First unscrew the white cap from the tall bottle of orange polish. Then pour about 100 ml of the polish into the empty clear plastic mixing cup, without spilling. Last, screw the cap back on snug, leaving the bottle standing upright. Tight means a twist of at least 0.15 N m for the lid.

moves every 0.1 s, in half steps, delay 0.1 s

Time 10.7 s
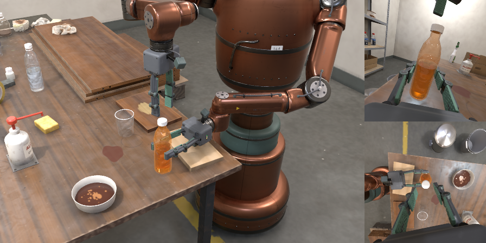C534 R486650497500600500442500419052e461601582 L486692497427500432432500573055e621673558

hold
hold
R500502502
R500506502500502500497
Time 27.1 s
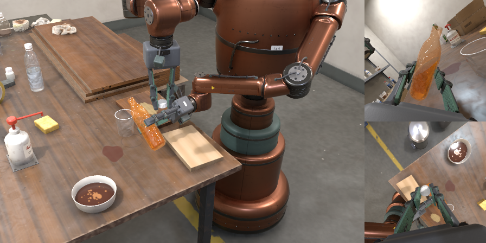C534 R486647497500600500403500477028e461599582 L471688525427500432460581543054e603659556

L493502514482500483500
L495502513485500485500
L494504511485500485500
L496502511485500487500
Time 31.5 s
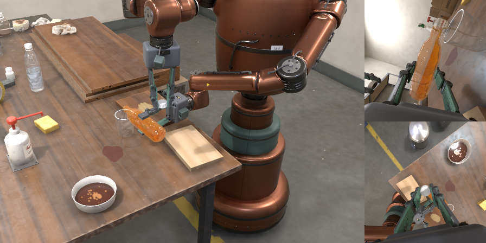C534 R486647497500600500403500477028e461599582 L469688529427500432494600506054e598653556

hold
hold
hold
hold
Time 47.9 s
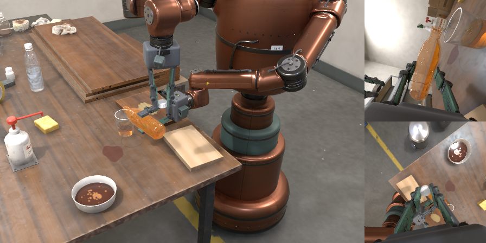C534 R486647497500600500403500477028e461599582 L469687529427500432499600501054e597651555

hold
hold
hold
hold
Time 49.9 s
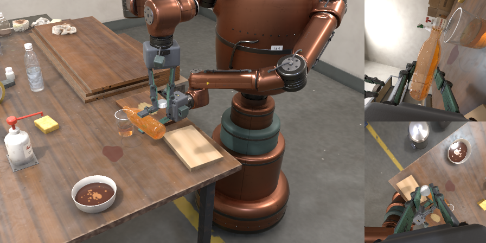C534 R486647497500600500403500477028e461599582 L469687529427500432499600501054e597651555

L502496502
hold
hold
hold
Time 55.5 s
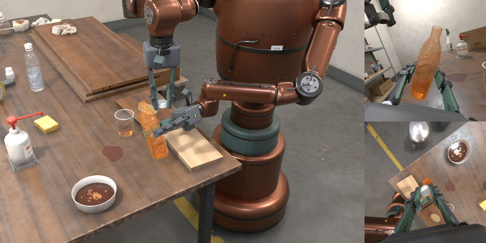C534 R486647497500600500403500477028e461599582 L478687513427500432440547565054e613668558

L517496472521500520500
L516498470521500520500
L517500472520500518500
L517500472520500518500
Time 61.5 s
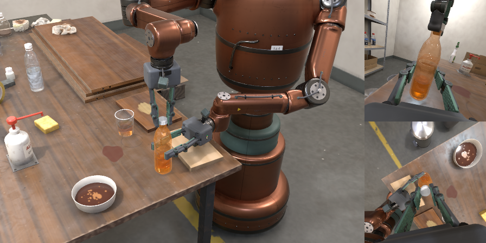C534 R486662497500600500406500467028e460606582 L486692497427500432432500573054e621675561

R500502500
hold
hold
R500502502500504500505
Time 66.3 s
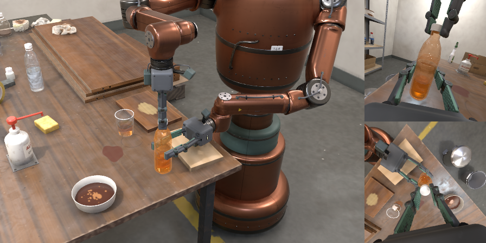C534 R486663497500600500505500400028e460608582 L486692497425500433433499575054e622675561

hold
hold
R502502500500506500500
hold
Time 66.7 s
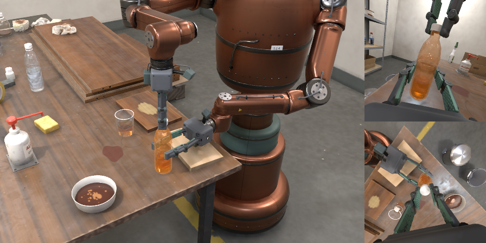C534 R486663497500600500501500400028e460607582 L486692497425500433433499575054e622675561

hold
R502502500500504500514
R502502500500504500508
hold
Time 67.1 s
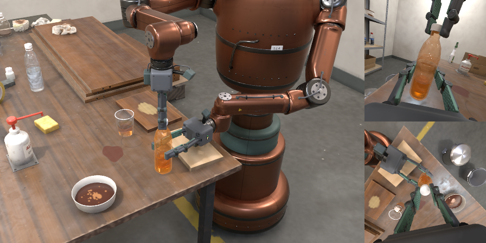C534 R486663497500600500501500400031e460607582 L486692497426500433433500574054e622675561

hold
R500498502500502500516
hold
hold
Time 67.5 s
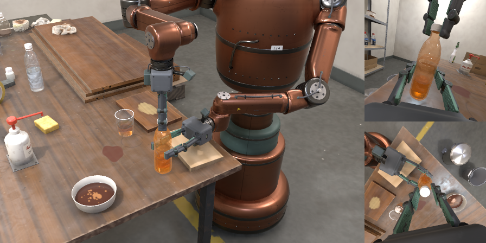C534 R486664497500600500499500400039e460607582 L486692497427500432432500573054e621675561

hold
hold
hold
hold
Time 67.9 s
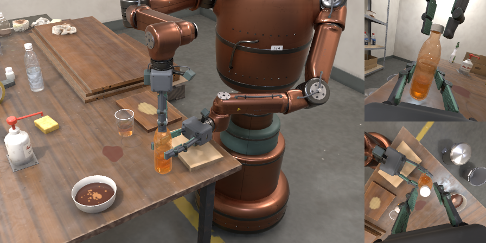C534 R486664497500600500499500400052e460607582 L486692497427500432432500573054e621675561

R500496500
R500490500500500500507
R500482500
R500472502500500500514
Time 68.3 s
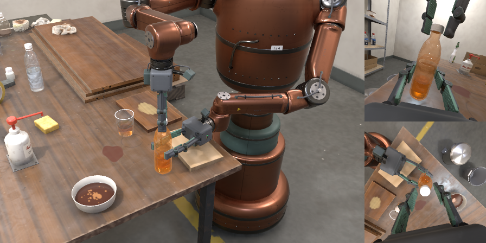C534 R486663497500600500499500400056e460607582 L486692497427500432432500573054e621675561

R500464502
R500456502500500500512
R499450504
R496446511500500500516
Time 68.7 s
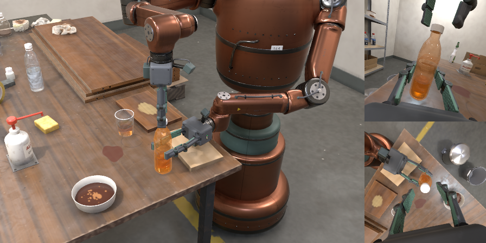C534 R486657497500600500499500400075e461605582 L486692497427500432432500573054e621675561

R492442520
R486440532500500500516
R480440541
R476440550500500500514
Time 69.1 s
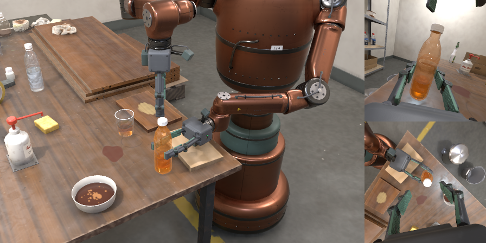C534 R484649500500600500499500400094e459601584 L486692497427500432432500573054e621675561

R474444552e465458548
R474448552500500500509e469450545
R476454550e473454547
R479460545502500500504
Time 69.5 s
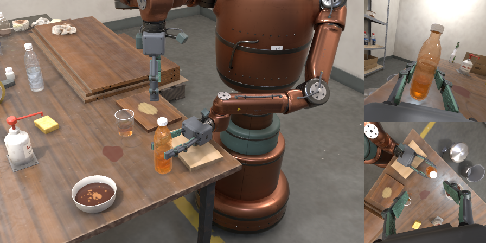C534 R480640508500600499499499400110e454595591 L486692497427500432432500573054e621675561

R483470536 L500498500
R487478527
R493488516
hold
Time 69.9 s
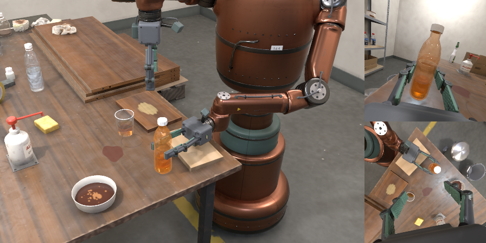C534 R477635514500600500499500400112e450591596 L486692497427500432432500573054e621675561

hold
hold
L500498500500500500514
L500498500500500500507
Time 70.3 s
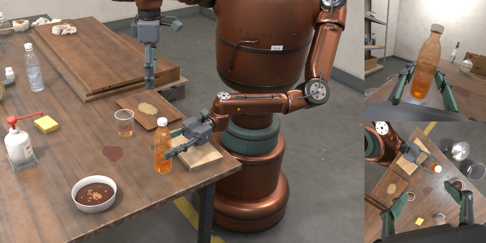C534 R477635514500600500499500400112e450591597 L486692497427500432432500573054e621675561

hold
hold
L502500502500500500520
hold
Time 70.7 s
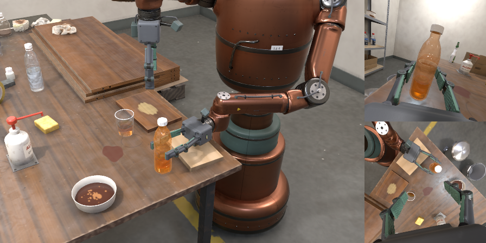C534 R477635514500600500499500400112e450591597 L486692497427500432432500573062e621675561

hold
hold
L500500500
hold
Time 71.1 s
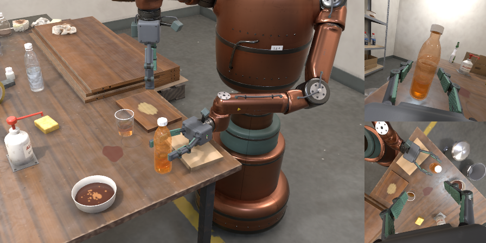C534 R477635514500600500499500400112e450591597 L486692497427500432432500573081e621675561

L500500500500500500503
L503498504
L508498507500500500507
L513498512
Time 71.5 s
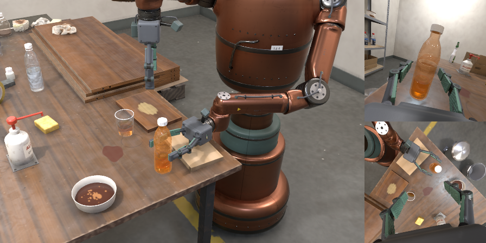C534 R477635514500600500499500400112e450591597 L486692498427500432432500573086e621675561

L520498518500500500511
L528496525
L533496530500500500517
L538492533e545512499
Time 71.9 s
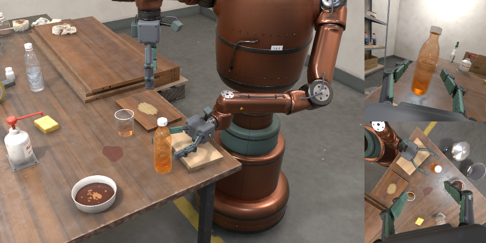C534 R477635514500600500499500400112e450591597 L489692500427501432432500573100e624677561

L540490537500500502520e547512500
L545486540
L546484544500500500516
L548482545
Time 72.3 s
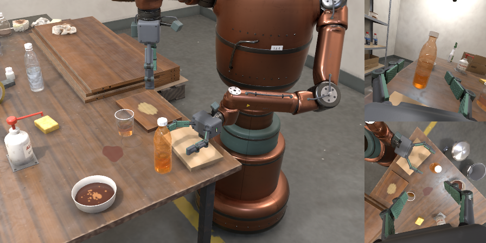C534 R477635514500600500499500400112e450591597 L496690506427501432432500573124e632679561

L548478545498500500510
L548474543
L545472542
L543470538
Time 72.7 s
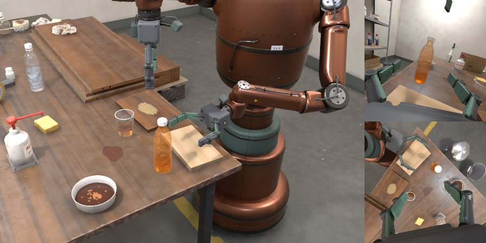C534 R477635514500600500499500400112e450591597 L503687513427501432432500573136e640680562

L538472537e538500498
L533474532
L528478527
L523482520
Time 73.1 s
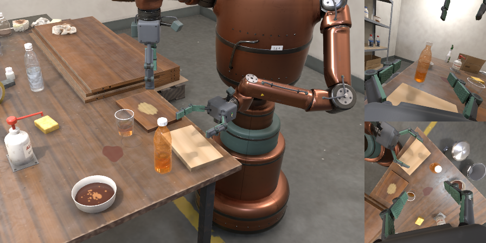C534 R477635514500600500499500400112e450591597 L509683519427500432432500573136e647681562

L515486513
hold
hold
L502498502
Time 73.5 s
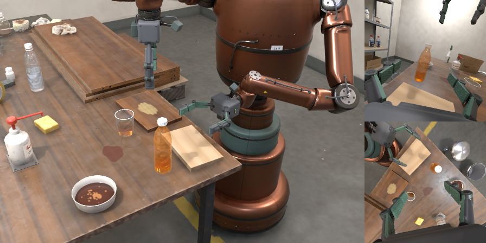C534 R477635514500600500499500400112e450591597 L512681521427500432432500573136e650681562

hold
hold
hold
hold
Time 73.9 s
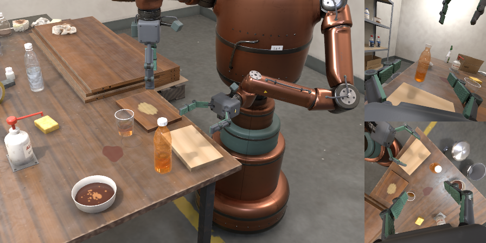C534 R477635514500600500499500400112e450591597 L512681521427500432432500573136e650681562

hold
hold
hold
hold
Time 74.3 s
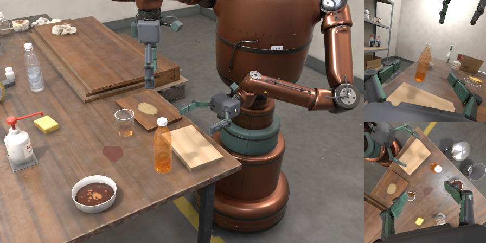C534 R477635514500600500499500400112e450591597 L512681521427500432432500573136e650681562

hold
hold
hold
hold
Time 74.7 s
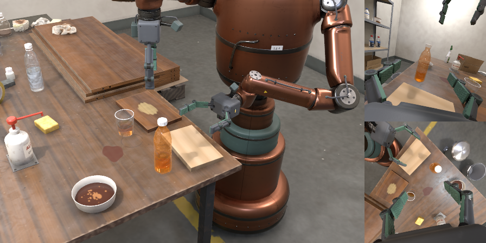C534 R477635514500600500499500400112e450591597 L512681521427500432432500573136e650681562

hold
hold
hold
hold
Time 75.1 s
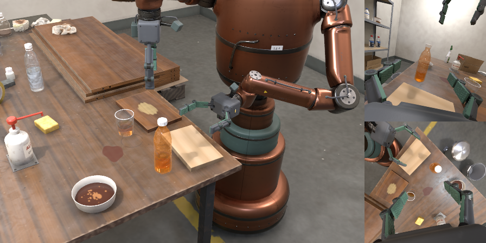C534 R477635514500600500499500400112e450591597 L512681521427500432432500573136e650681562

done
